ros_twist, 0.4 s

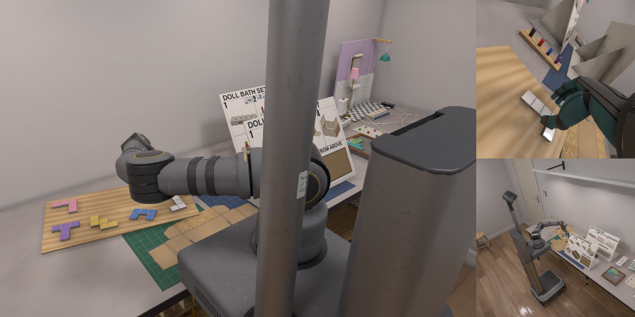R 533 -6 45, 0 0 -100, -13 -99 0, 36, tips 13 15 104, 18 63 105, 3 64 105. Base. Camera -283 403 636, 69 -55 -46, -62 -79 1

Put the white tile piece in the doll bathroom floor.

twist: {linear: {x: -0.004, y: 0.000, z: -0.017}, angular: {x: 0.00, y: 0.00, z: 0.00}}
gripper: {position: 0.035}
thumb: {thumb_x: 0.000, thumb_y: 0.000, thumb_z: 0.000}
index: {index_x: 0.000, index_y: 0.000, index_z: 0.000}
middle: {middle_x: 0.000, middle_y: 0.000, middle_z: 0.000}
cmd_vel: {linear: {x: 0.000, y: 0.000}, angular: {z: 0.000}}
